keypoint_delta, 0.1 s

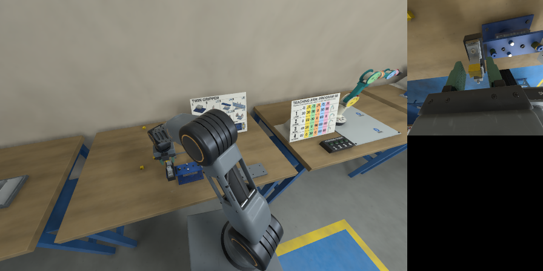R -187 594 399, 0 100 0, 96 0 27, 43. Base. Head -10 46. Camera 763, 0 72 69, 100 0 0

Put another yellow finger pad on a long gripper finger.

R499494501 B500500500 E501500
